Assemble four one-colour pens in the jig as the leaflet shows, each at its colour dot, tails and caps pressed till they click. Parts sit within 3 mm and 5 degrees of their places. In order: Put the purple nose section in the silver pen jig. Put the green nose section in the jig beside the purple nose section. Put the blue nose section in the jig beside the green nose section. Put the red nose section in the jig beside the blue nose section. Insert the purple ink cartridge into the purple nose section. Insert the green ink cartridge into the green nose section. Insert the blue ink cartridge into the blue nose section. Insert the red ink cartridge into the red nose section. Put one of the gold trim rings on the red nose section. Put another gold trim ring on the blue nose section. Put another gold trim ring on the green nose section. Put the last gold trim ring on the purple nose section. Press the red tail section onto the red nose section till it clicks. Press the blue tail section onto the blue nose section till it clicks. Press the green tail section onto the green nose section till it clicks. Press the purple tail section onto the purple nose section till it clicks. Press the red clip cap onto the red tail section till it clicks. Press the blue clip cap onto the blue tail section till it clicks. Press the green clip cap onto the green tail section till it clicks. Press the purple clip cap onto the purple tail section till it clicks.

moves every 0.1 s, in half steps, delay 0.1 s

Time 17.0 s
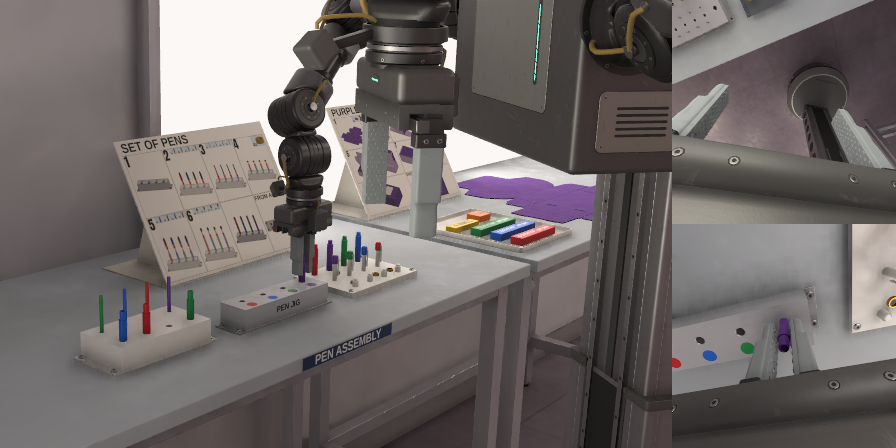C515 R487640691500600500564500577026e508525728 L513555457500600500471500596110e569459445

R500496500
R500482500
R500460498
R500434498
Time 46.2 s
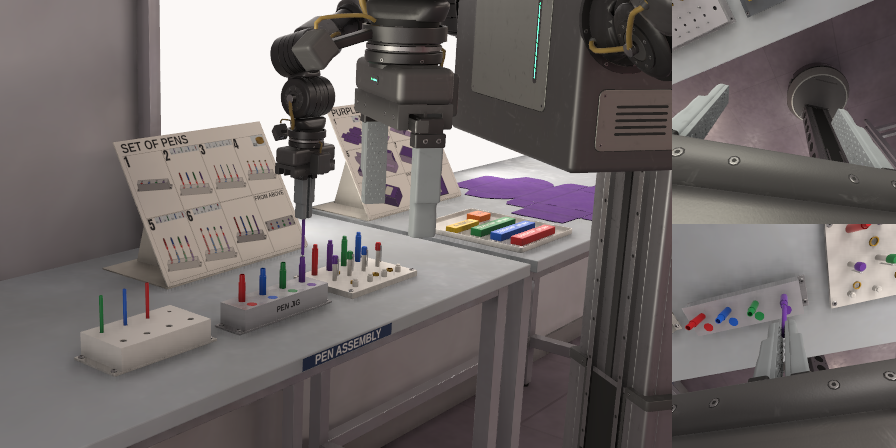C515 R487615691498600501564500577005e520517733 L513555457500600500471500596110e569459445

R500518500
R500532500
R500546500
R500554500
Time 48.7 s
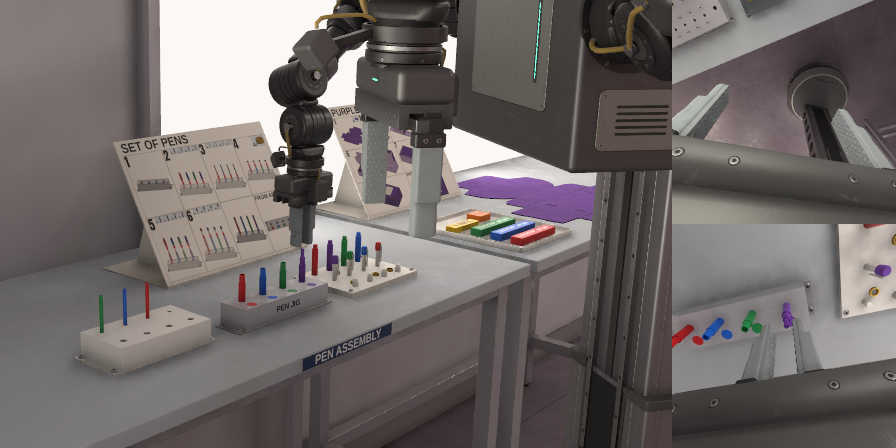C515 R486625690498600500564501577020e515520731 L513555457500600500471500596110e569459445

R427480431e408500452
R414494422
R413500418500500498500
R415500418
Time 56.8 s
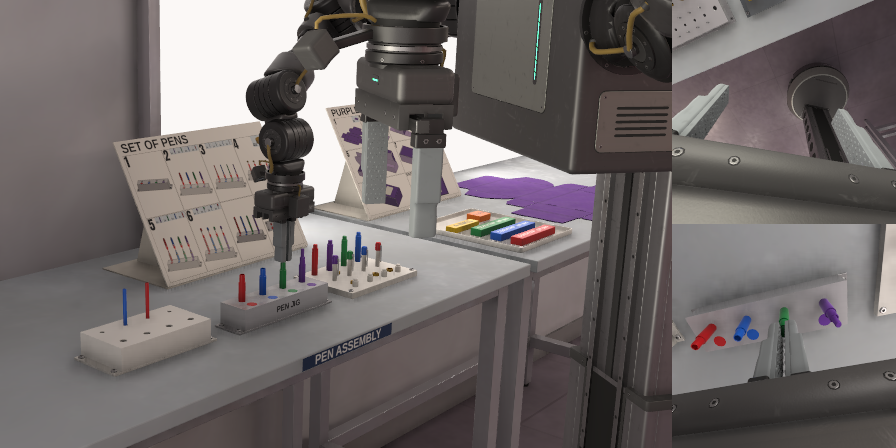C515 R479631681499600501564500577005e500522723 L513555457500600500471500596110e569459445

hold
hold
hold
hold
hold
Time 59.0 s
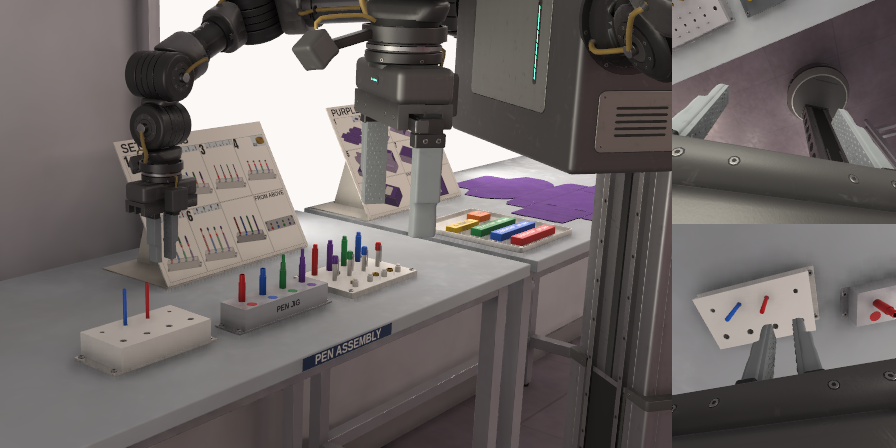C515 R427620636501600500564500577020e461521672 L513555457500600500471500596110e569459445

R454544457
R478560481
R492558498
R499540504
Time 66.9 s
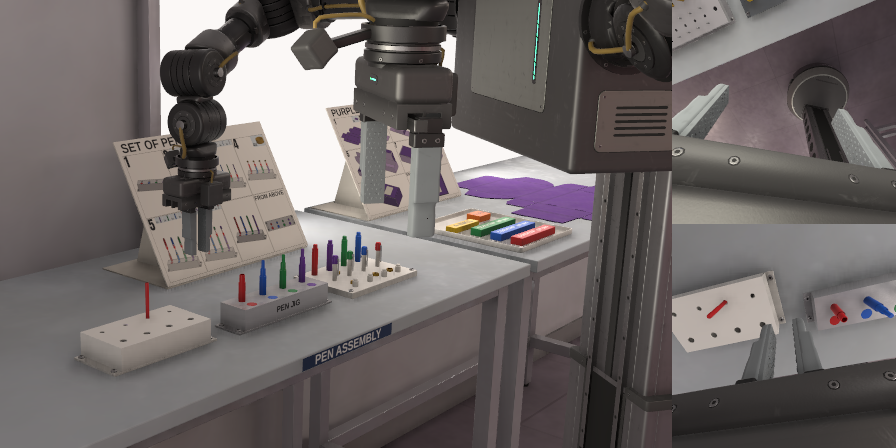C515 R440620647500600500564500577020e469519690 L513555456500600500471500596110e569459445

R412504432e457508407
R433528449
R463558472
R486564491500500500500
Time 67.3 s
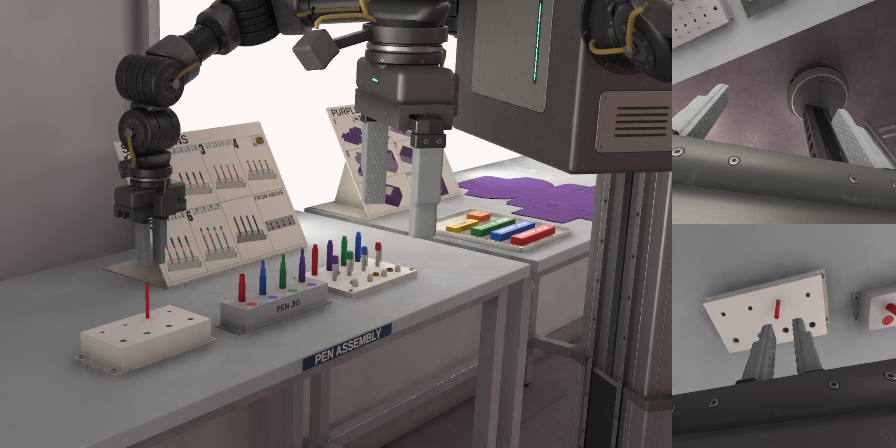C515 R426626636500600500564500577020e462524674 L513555456500600500471500596110e569459445

R496548499
R501526504
hold
R502502500
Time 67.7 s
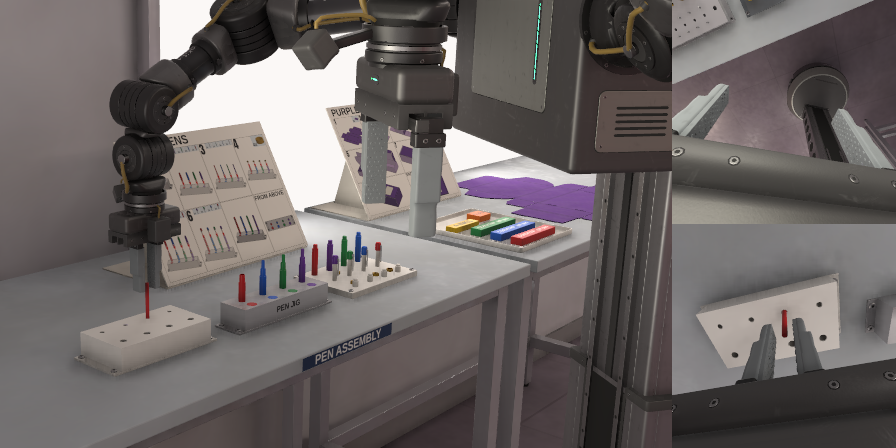C515 R426632637500600500564500577020e462528671 L513555457500600500471500596110e569459445

hold
hold
R500500500500500500480
hold
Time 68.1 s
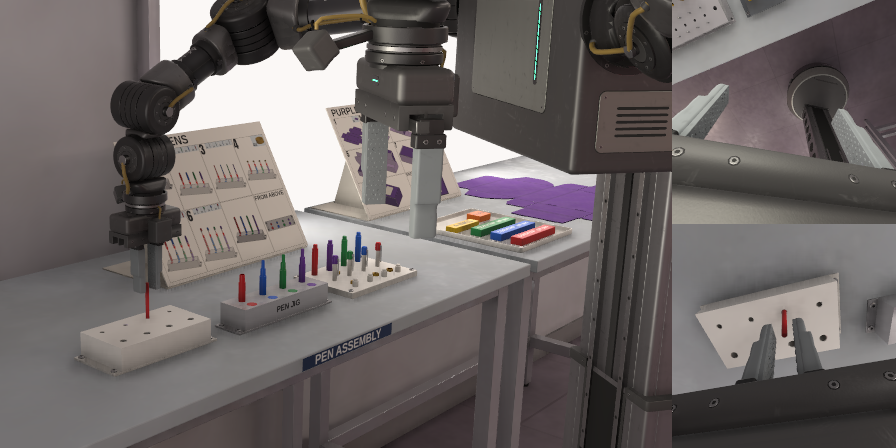C515 R426632636500600500564500577020e462528672 L513555456500600500471500596110e569459445

hold
hold
R500490500
R500474500
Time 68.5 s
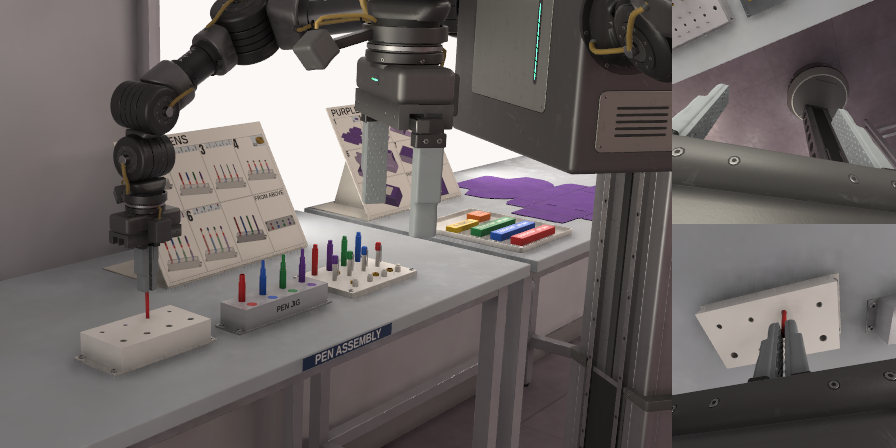C515 R426632636500600500564500577005e462528672 L513555457500600500471500596110e569459445

R500456500
R500444502
R503432503
R509422506
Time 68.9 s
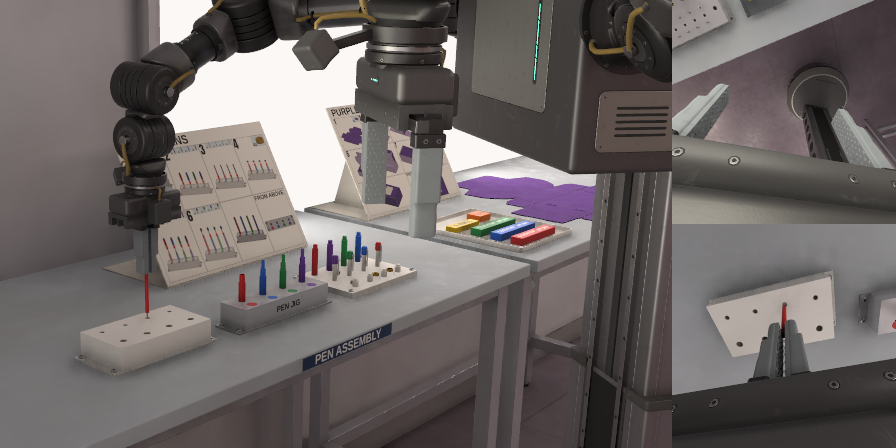C515 R426621637500600500564500577005e462521675 L513555457500600500471500596110e569459445

R527428518
R555448538e527460565 Le500500500
R580470554500500500500
R589480560
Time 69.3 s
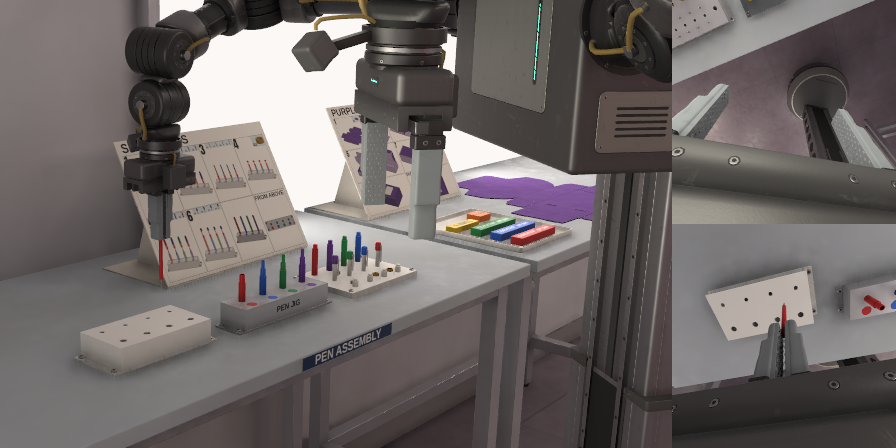C515 R435610643499600500564500577005e467514687 L513555456500600500471500596110e569459445

R591484562
R589486560
R586486557
R580486554502500498500
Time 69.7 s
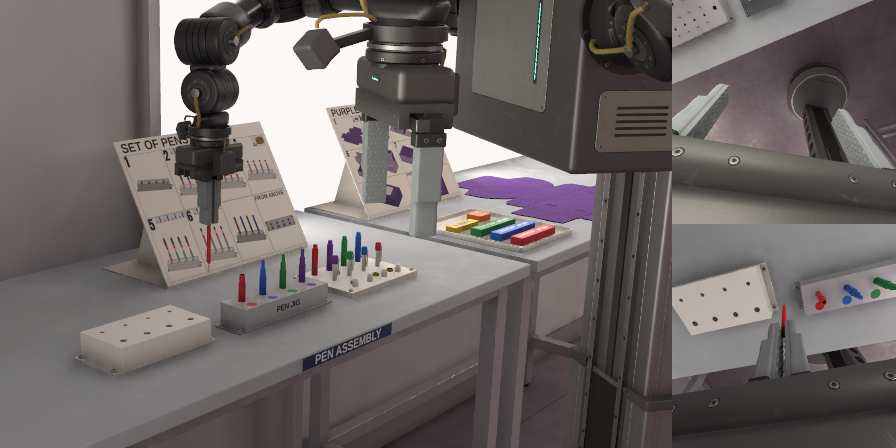C515 R451607654499600500564501577005e475513700 L513555457500600500471500596110e569459445

R563496542
R538514524e522504523
R516522510e505506505
Re500502502
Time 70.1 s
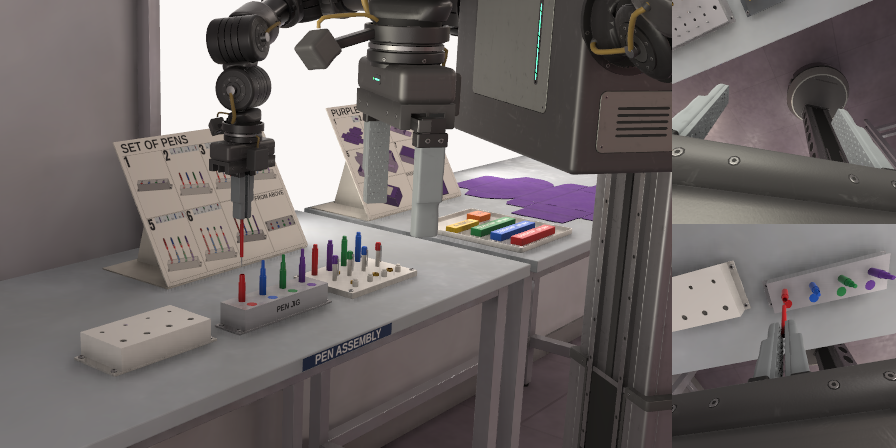C515 R462608661500600501564500577005e484514711 L513555457500600500471500596110e569460445

R498504500
hold
R500500500500500502500
hold
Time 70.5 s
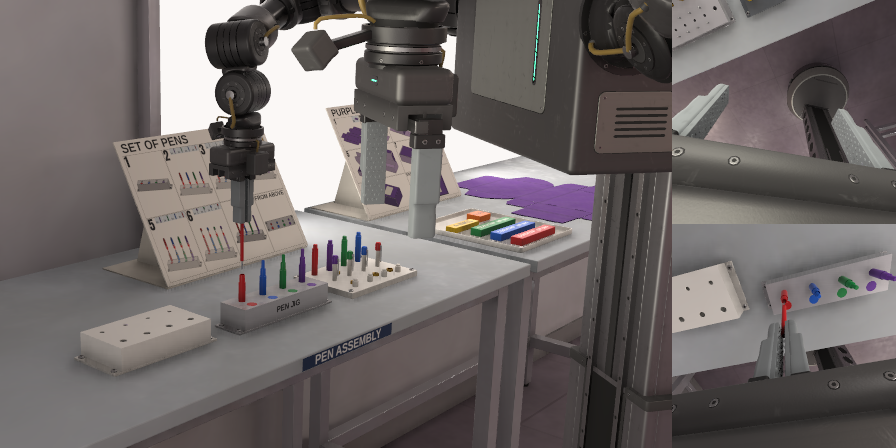C515 R462609661500600501564500577005e484514711 L513555456500600500471500596110e569460445

hold
R500510500
R500520500
R502526500
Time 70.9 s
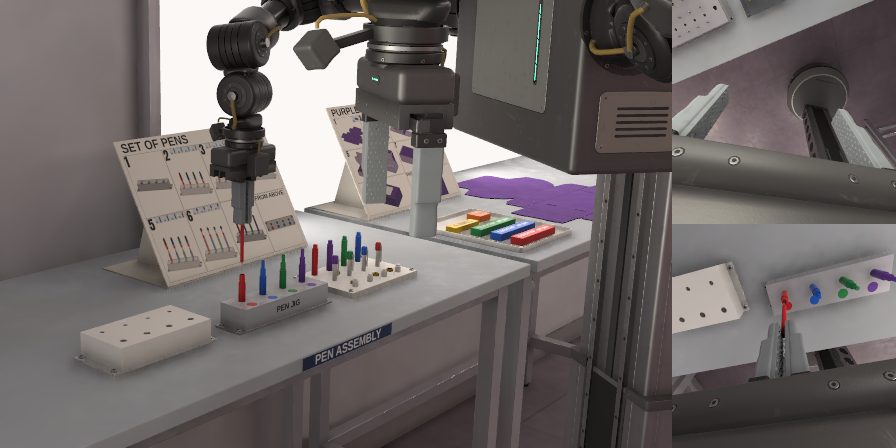C515 R462611661499600500564500577005e484515710 L513555457500600500471500596110e569460445

R502526500
R500520500
R500514500
R500512500
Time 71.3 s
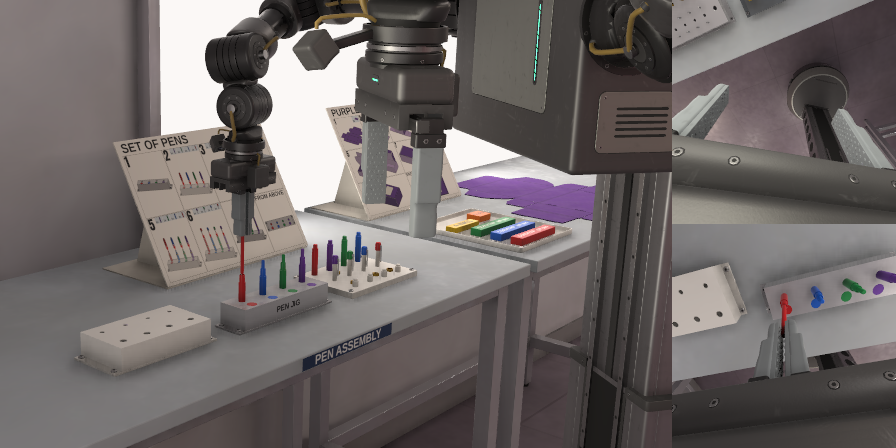C515 R462615661499600501564500577005e483517710 L513555457500600500471500596110e569460445

R500518498
R500532500
R500548500
R500554500
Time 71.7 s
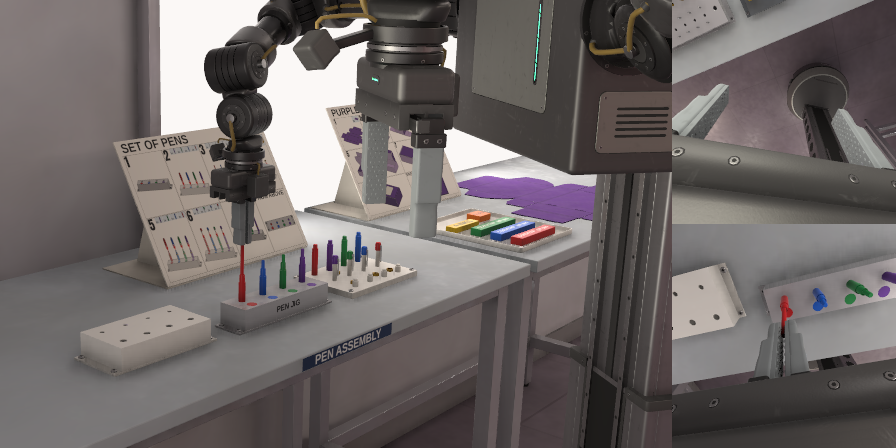C515 R462621661499600501564500577005e482520708 L513555456500600500471500596110e569460445

R502552500
R502540502
R502528500e495506495
R500516500e495500495
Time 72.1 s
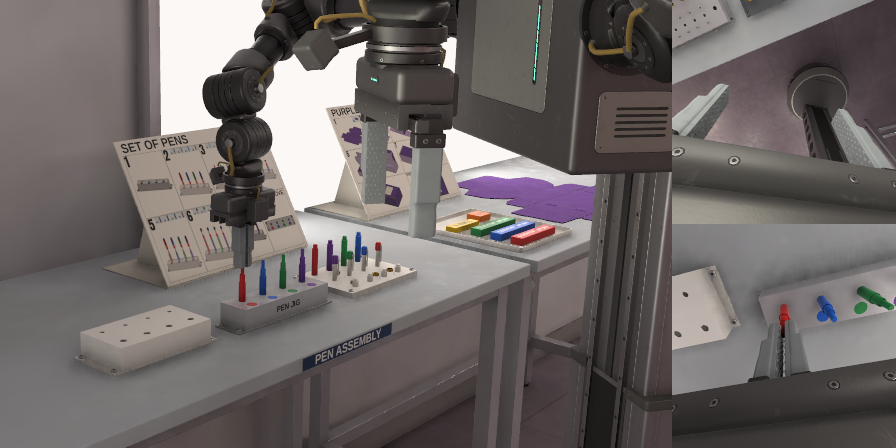C515 R462630661499600500564500577005e481524707 L513555457500600500471500596110e569459445

R498510500e497504495
R500508500
hold
hold
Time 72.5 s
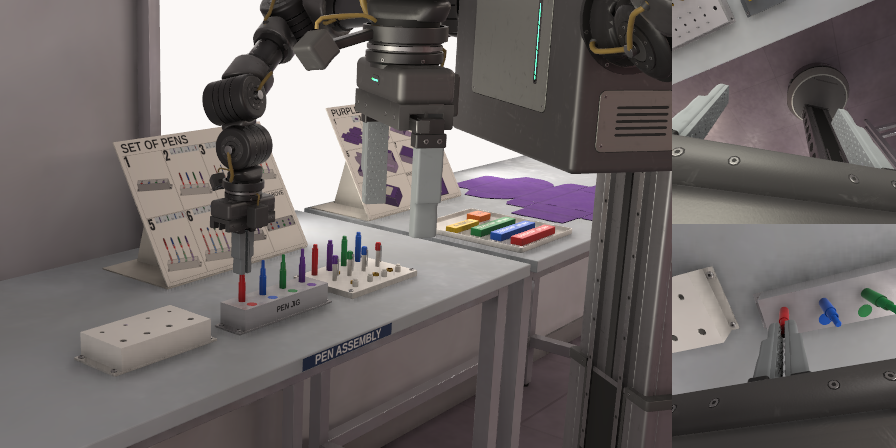C515 R462632661499600501564500577005e481525706 L513555456500600500471500596110e569459445

R500500500
hold
hold
R500500500500500500515
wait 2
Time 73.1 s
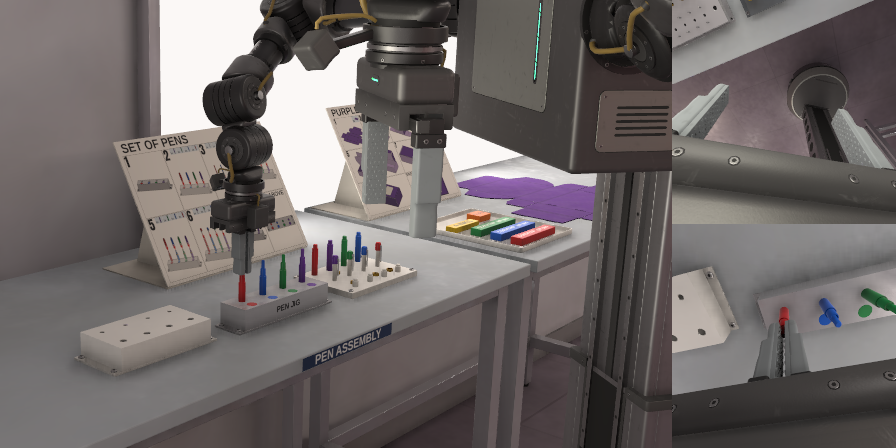C515 R462632661499600501564500577010e481525706 L513555456500600500471500596110e569459445

hold
R500488500500500500504
R500470500
R510454510500504500500
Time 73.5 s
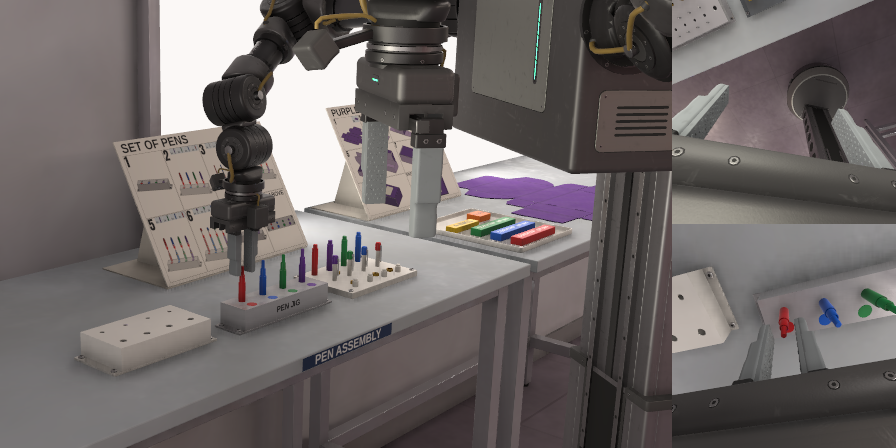C515 R462631661499600501564500577024e481525706 L513555457500600500471500596110e569459445

R527450526500512500500
R547460549500520500500
R565484569498524500500
R578502584498524498500
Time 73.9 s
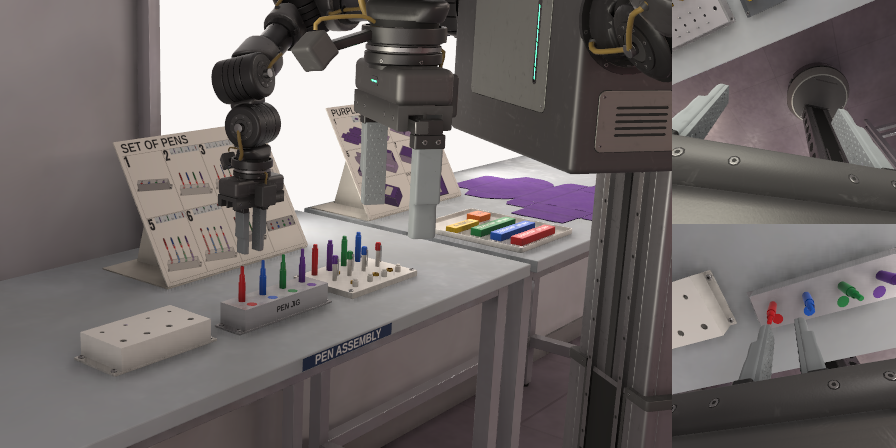C515 R466622666499600501569500572024e487520713 L513555456500600500471500596110e569459445

R582510587500524498500
R578508584500524500500
R578508582500524500500
R578506582500524500500
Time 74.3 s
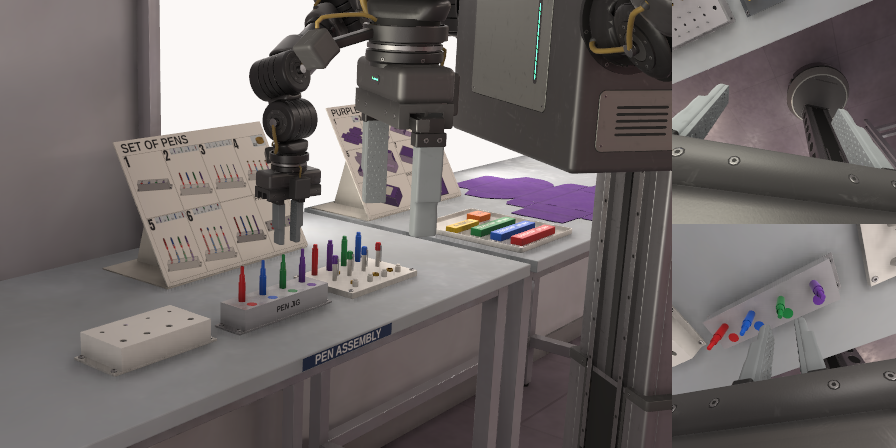C515 R484623685499600500582501558024e513519730 L513555457500600500471500596110e569459445

R580508585500524500500e620488542
R580508585500524500500e624492533
R580510585500526500500
R573524577500526500500
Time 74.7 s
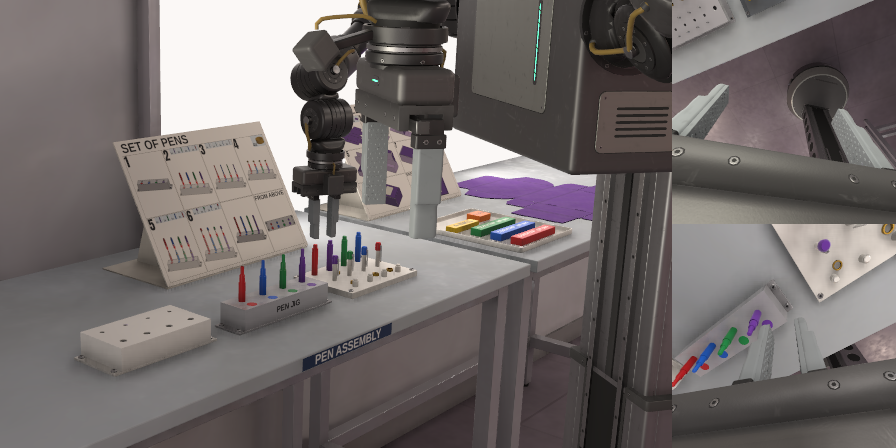C515 R500625702499600500590501543024e537517738 L513555456500600500471500596110e569459445

R565548569500524498500e547484508
R545572548500522498500e480488500
R521590527500522500500e422502489
R504588509500520500500e403520483
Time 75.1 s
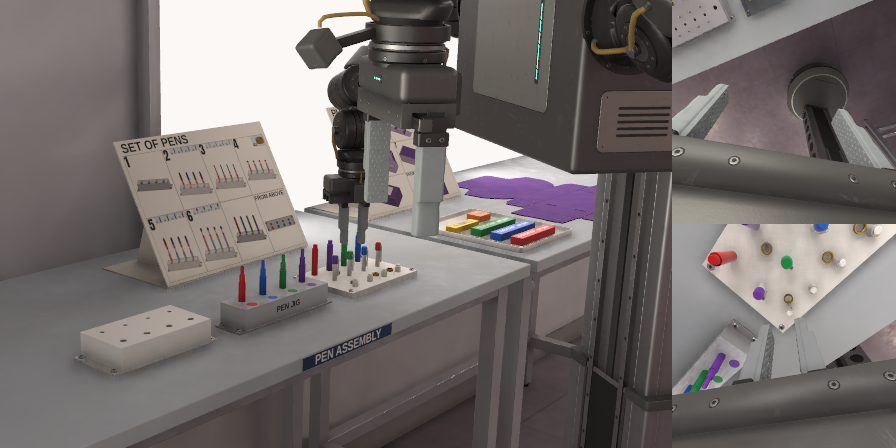C515 R511633713500600500596500529024e541515738 L513555457500600500471500596110e569459445

R500568502500514500500e426526484
R500540498500508502500e457522489
R502516498500504502500e483508494
hold
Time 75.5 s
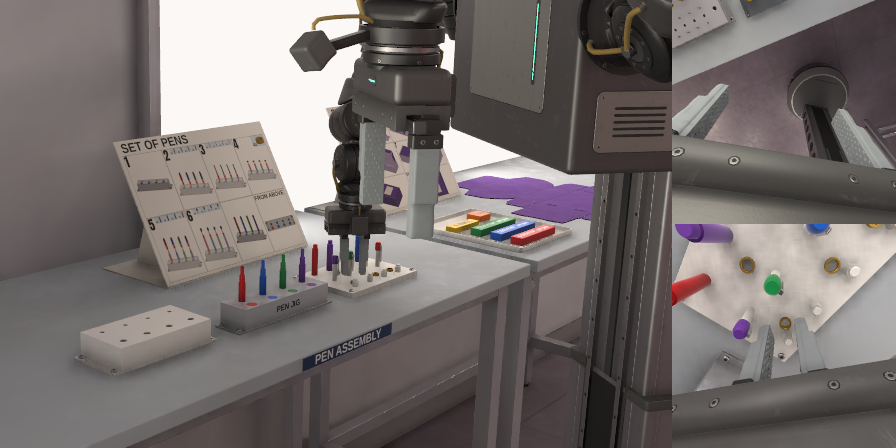C515 R511648714500600500598500519024e525520735 L512555457500600500471500596110e569459445

hold
hold
hold
hold
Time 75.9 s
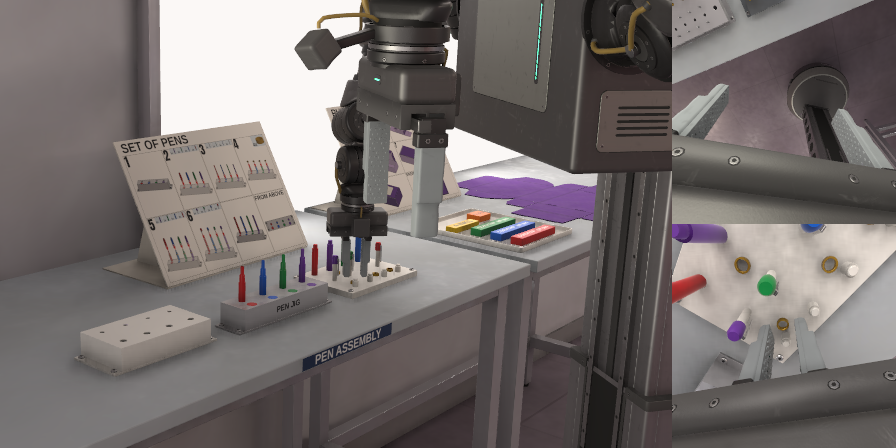C515 R512648714500600500598500518024e525520735 L513555456500600500471500596110e569459445

hold
R500498500
hold
hold
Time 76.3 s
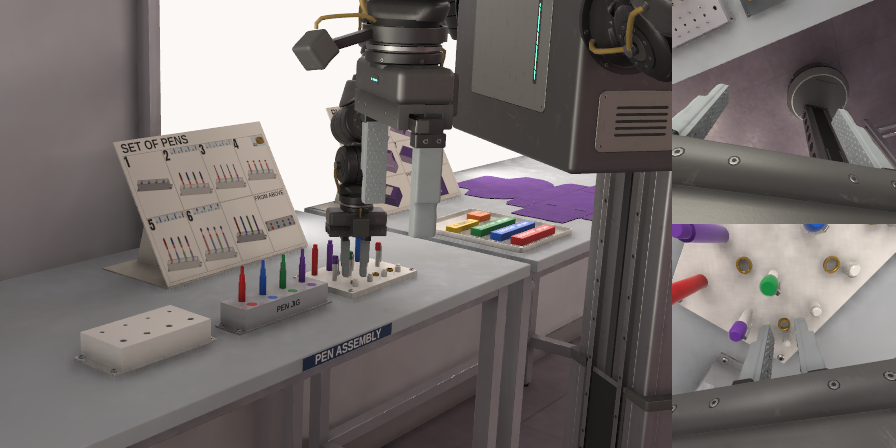C515 R512648714500600500598500518024e525520735 L513555457500600500471500596110e569459445

hold
R500514500
R500524500
R500522498500500498500
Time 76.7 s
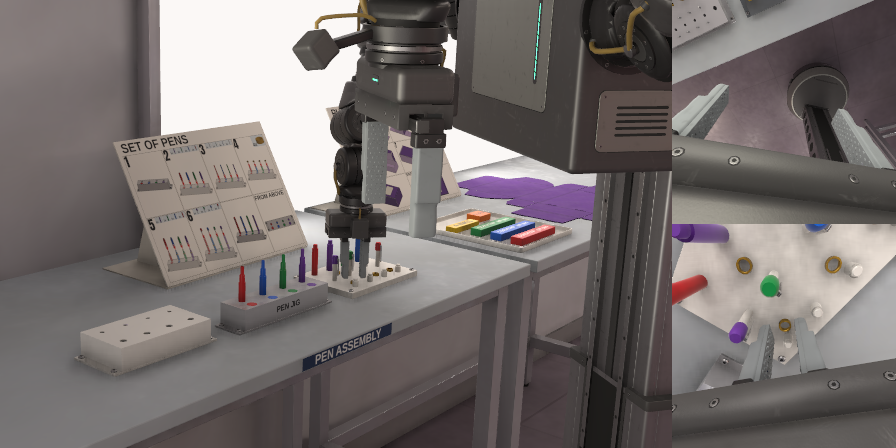C515 R511650714500600500598500518024e523521734 L513555457500600500471500596110e569459445

R500512498
hold
hold
hold
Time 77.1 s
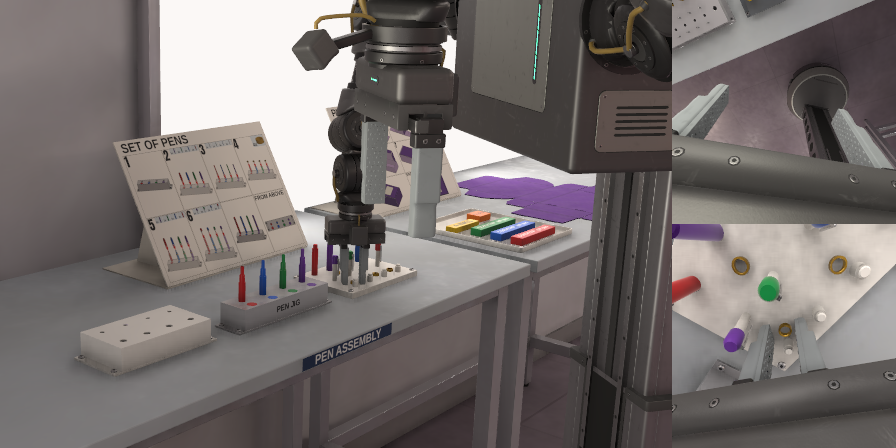C515 R511652714500600500598500518024e521523733 L513555456500600500471500596110e569459445

R500500500500500500476
hold
hold
R500500500
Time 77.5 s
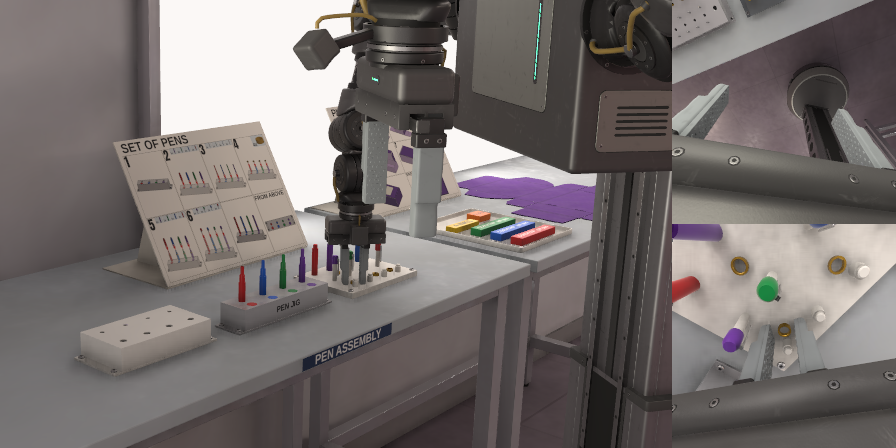C515 R511652714500600500598500518013e521523733 L513555457500600500471500596110e569459445

hold
hold
R502490500
R500472500
R500446500e544464516 Le500502500
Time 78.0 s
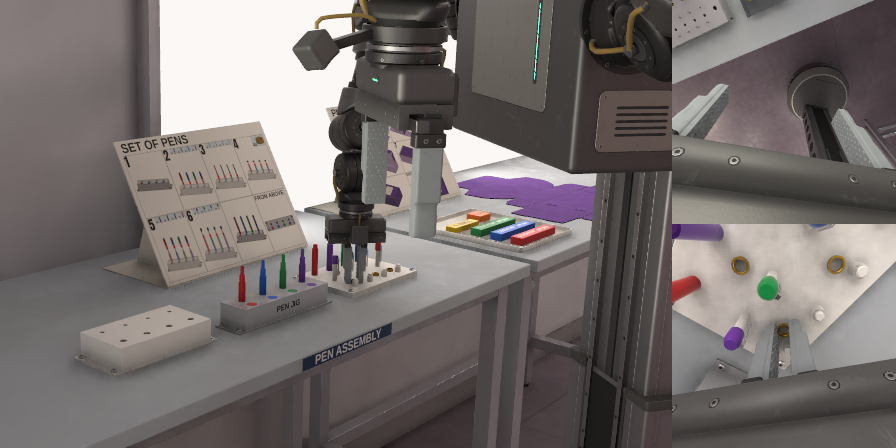C515 R512650714501600500598500518013e521522734 L513555457500600500471500596110e569459445

R498422498
R490412488
R466416466
R447436444
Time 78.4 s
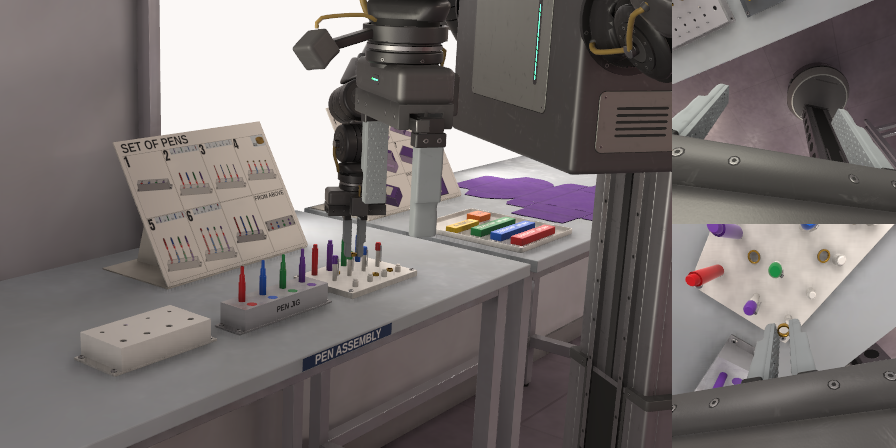C515 R509633711500600500598500518013e533512737 L513555457500600500471500596110e569460445

R430462428
R423480420
R420486417
R422486418
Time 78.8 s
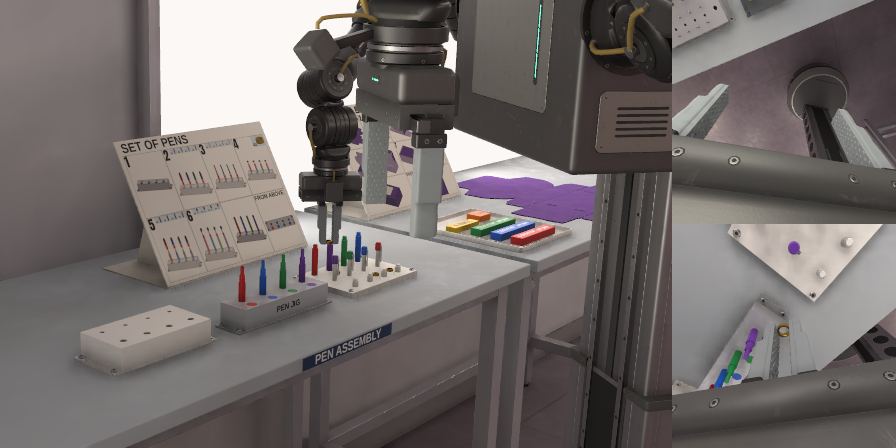C515 R495627696500600500598500518013e522518734 L513555457500600500471500596110e569460445

R425486419
R427484419
R423484418
R422484418e408522443
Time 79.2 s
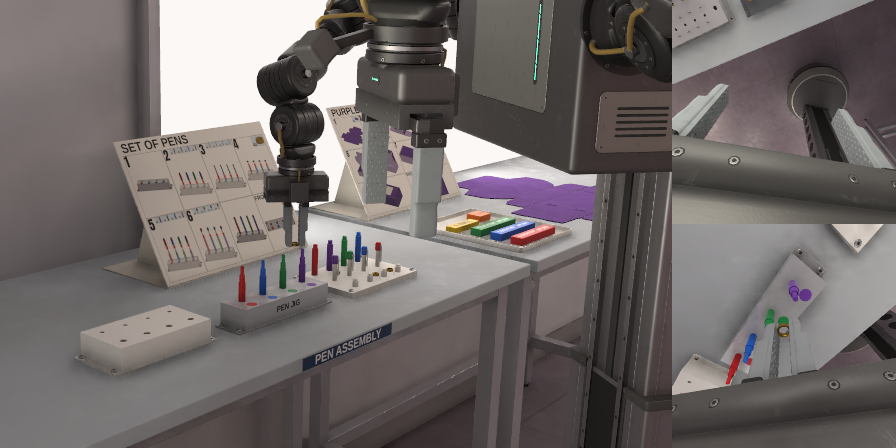C515 R482625682500600500598500518013e510523729 L513555457500600500471500596110e569460445

R423486418
R425490420
R434498428
R452510447
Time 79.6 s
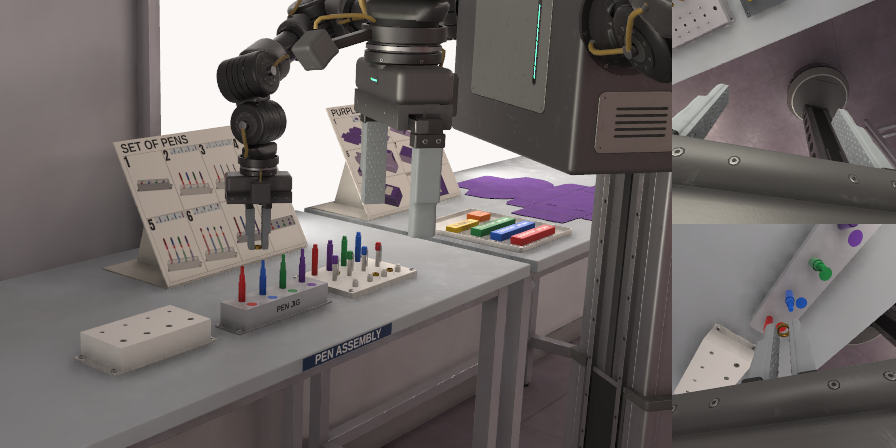C515 R466622666501600500598499518013e492527717 L513555456500600500471500596110e569460445

R477526475
R495530493500500502500
hold
hold
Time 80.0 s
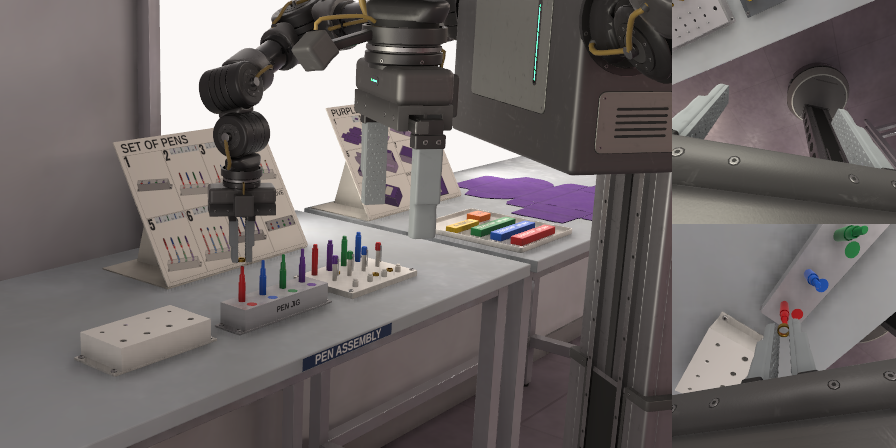C515 R462627661500600500598500518013e485531710 L513555456500600500471500596110e569460445

hold
hold
hold
R500500500
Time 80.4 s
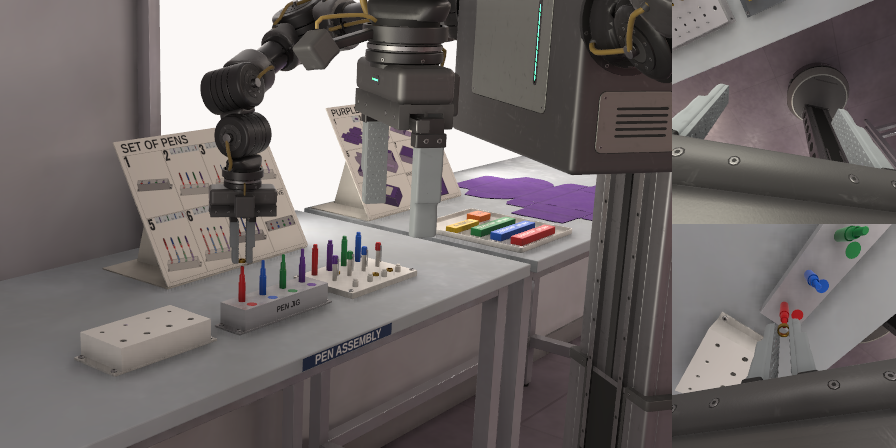C515 R462627661500600500598500518013e486531710 L513555456500600500471500596110e569460445

R500504500
R500512500
R500520498
R500522498
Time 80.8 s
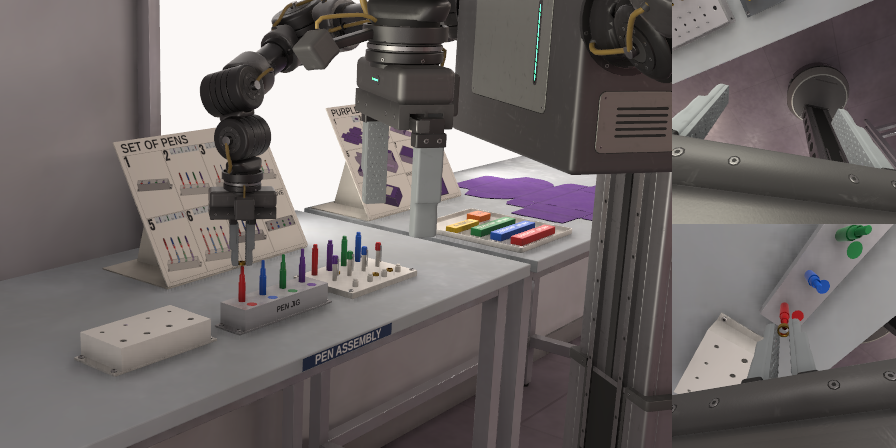C515 R462629661500600500598500518013e485532709 L513555457500600500471500596110e569460445

R500520498
R500514502
R500512502
R500508500
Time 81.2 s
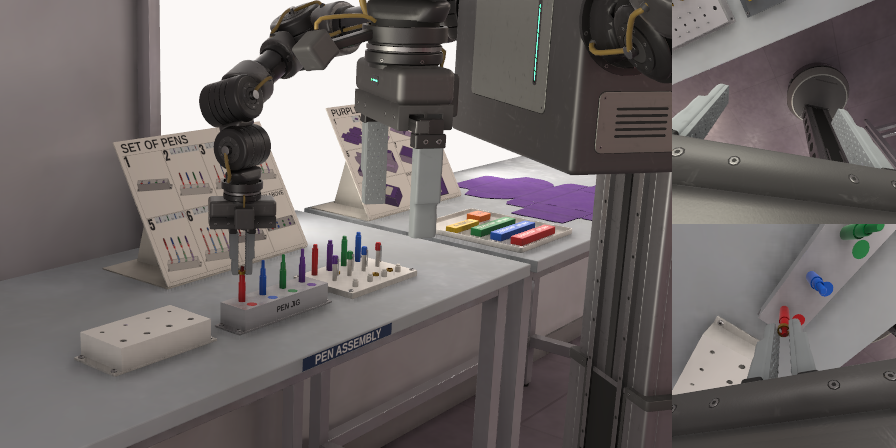C515 R462632661500600500598500518013e485534709 L513555456500600500471500596110e569460445

R500510498
R500516500
R500520500
R500524500
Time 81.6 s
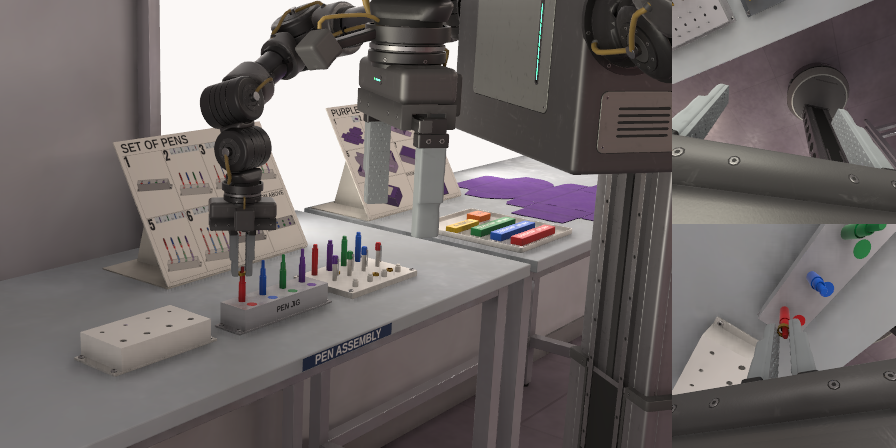C515 R462633661500600500598500518013e485535709 L513555456500600500471500596110e569460445

R500524502
R500522502
hold
hold
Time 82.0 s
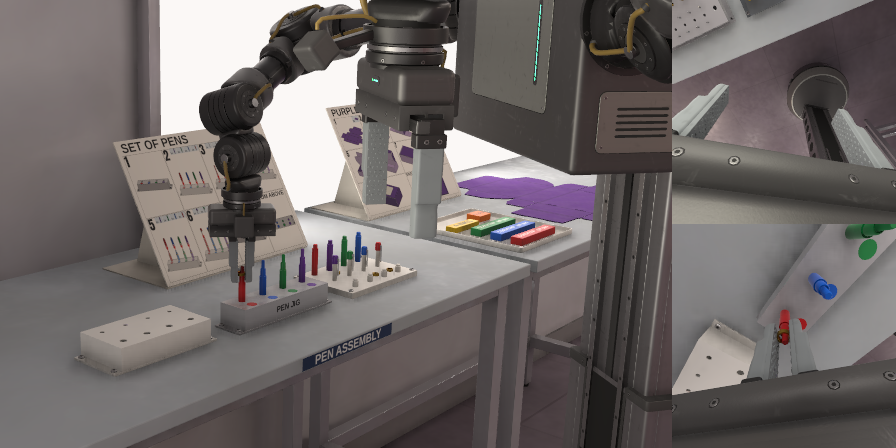C515 R462635661500600500598500518013e485536708 L513555456500600500471500596110e569460445

hold
R500494500
R500484502
R500472502
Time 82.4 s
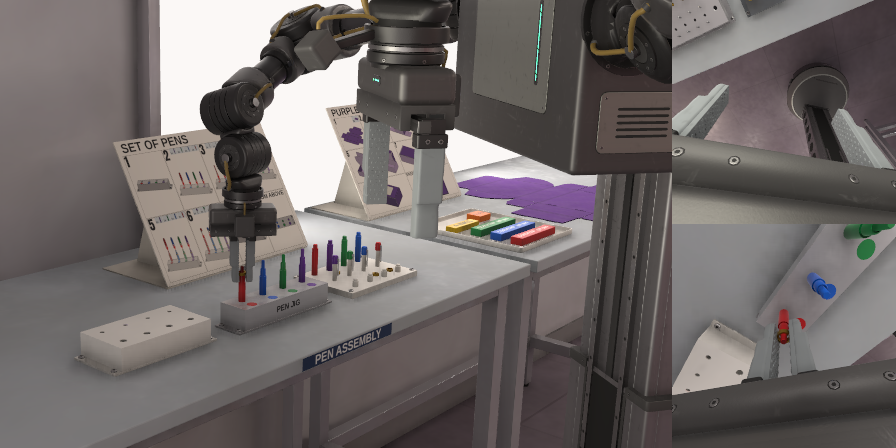C515 R462634661500600500598500518013e485535709 L513555456500600500471500596110e569460445

R502466500
R502466498
R500472500
R500484500
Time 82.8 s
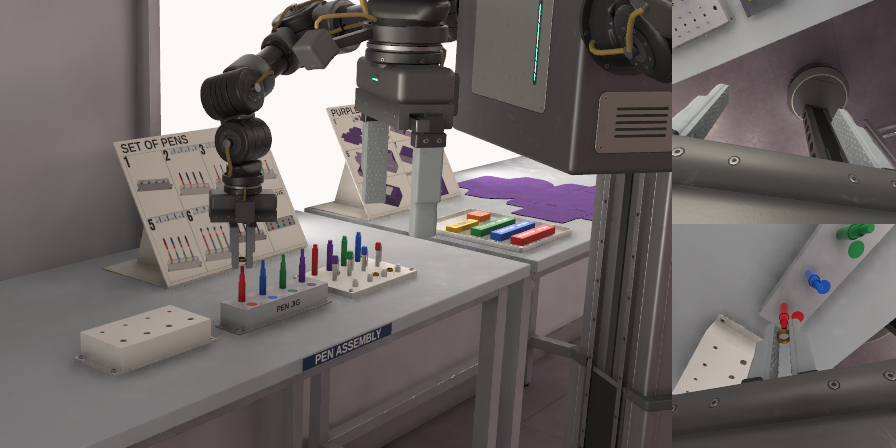C515 R462628661500600500598500518012e486533710 L513555457500600500471500596110e569460445

hold
hold
hold
hold
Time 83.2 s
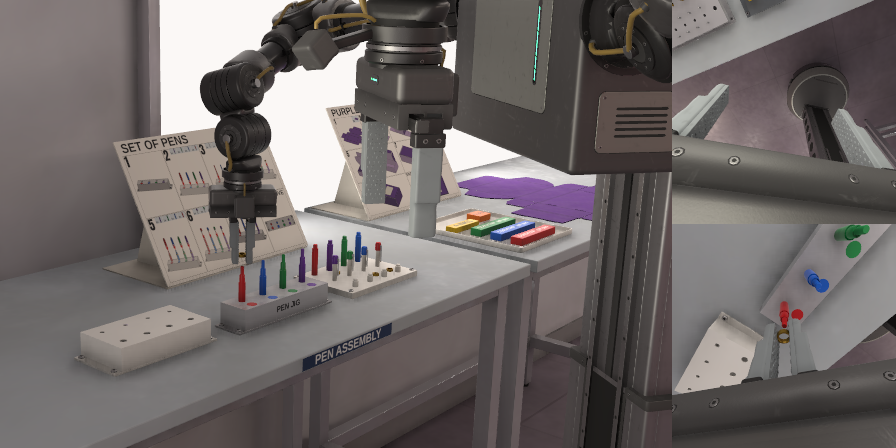C515 R462627661500600500598500518012e486532710 L513555457500600500471500596110e569460445

hold
hold
hold
R502500498
hold
